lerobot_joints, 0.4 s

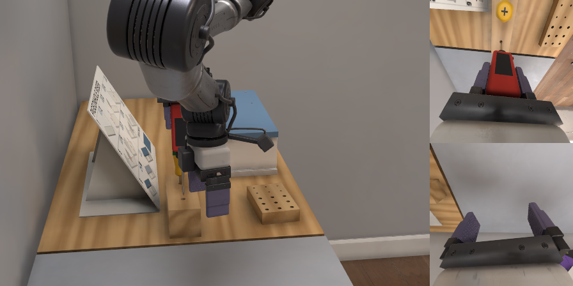R joints 11 61 -115 123 -12 -62 61, -20 -290 997, 0 0 -100, 72 -69 0, 94. L joints -41 9 -85 96 -40 -84 28, -213 -59 1035, 0 1 -100, 87 50 0, 42. Torso joints 773. Base. Camera 467 -1162 1477, -45 82 -36, 88 47 -1
{"right_j1.pos": 11.1, "right_j2.pos": 61.5, "right_j3.pos": -114.6, "right_j4.pos": 123.4, "right_j5.pos": -12.2, "right_j6.pos": -62.4, "right_j7.pos": 61.4, "right_grip.pos": 100, "left_j1.pos": -40.8, "left_j2.pos": 9.0, "left_j3.pos": -84.8, "left_j4.pos": 95.7, "left_j5.pos": -39.8, "left_j6.pos": -84.5, "left_j7.pos": 27.9, "left_grip.pos": 45, "t1.pos": 772.5, "forward.pos": 0.0, "left.pos": 0.0, "turn_left.pos": 0.0}

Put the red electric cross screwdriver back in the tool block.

{"right_j1.pos": 11.1, "right_j2.pos": 61.5, "right_j3.pos": -114.6, "right_j4.pos": 123.4, "right_j5.pos": -12.2, "right_j6.pos": -62.4, "right_j7.pos": 61.4, "right_grip.pos": 100, "left_j1.pos": -40.2, "left_j2.pos": 8.0, "left_j3.pos": -84.1, "left_j4.pos": 92.9, "left_j5.pos": -39.3, "left_j6.pos": -83.0, "left_j7.pos": 28.6, "left_grip.pos": 34, "t1.pos": 772.7, "forward.pos": 0.0, "left.pos": 0.0, "turn_left.pos": 0.0}
